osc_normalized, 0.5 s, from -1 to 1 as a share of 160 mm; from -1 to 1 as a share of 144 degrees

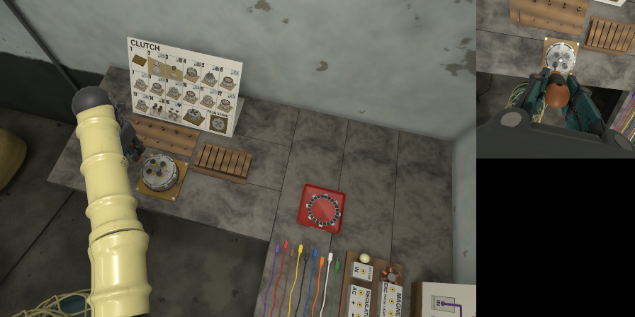R 761 -141 273, 2 -2 -100, 2 -100 2, 31. Base. Camera 543 -581 1071, 37 17 -91, 41 -91 0

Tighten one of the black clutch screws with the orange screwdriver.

[0.008, -0.005, -0.020, 0.000, 0.000, 0.000, 1.00, 0.000, 0.000, 0.000]
